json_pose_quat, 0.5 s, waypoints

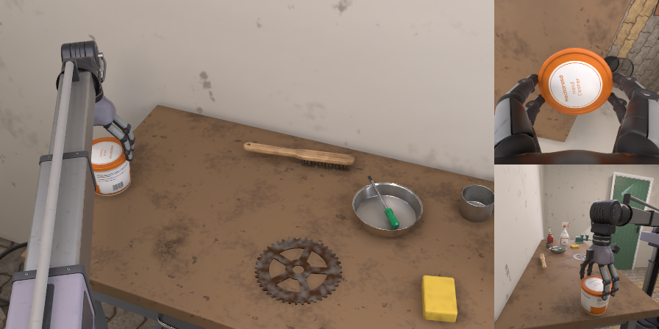R 873 496 96, 0 -1 -100, -34 94 -1, 108, tips 19 -64 148, 18 60 147, -18 58 148, -18 -61 147. Camera -99 -341 1072, 69 33 -64, 40 -91 -4
{"arm": {"position": [0.873, 0.496, 0.096], "rotation": [0.001, 0.174, -0.985, 0.004], "gripper": 0.108, "thumb": [0.019, -0.064, 0.148], "index": [0.018, 0.060, 0.147], "middle": [-0.018, 0.058, 0.148], "ring": [-0.018, -0.061, 0.147]}}

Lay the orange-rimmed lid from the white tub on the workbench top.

{"arm": {"position": [0.872, 0.498, 0.118], "gripper": 0.094, "thumb": [0.018, -0.054, 0.149], "index": [0.018, 0.041, 0.149], "middle": [-0.018, 0.045, 0.149], "ring": [-0.018, -0.041, 0.149]}}
